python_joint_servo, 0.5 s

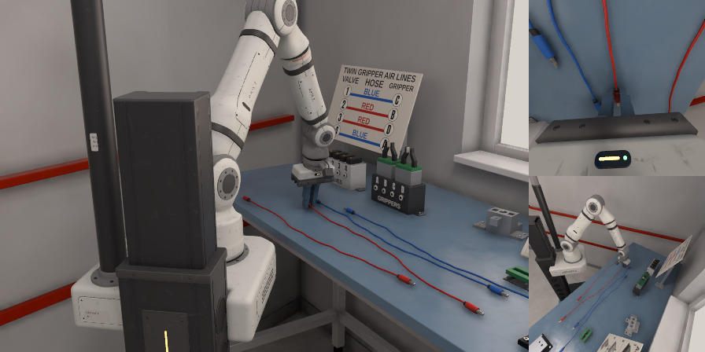R joints 25 31 119 31 25 -87, 519 -157 19, 21 14 -97, -57 82 0, 11. Torso joints 498. Base. Camera -984 -329 539, 94 19 -28, 19 -98 -2
arm.servo_j([0.430, 0.547, 2.084, 0.540, 0.435, -1.522])
arm.gripper.move(0.011)
torso.move(0.498)
base.move(0.000, 0.000, 0.000)

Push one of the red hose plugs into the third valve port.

arm.servo_j([0.361, 0.472, 2.004, 0.300, 0.464, -0.810])
arm.gripper.move(0.000)
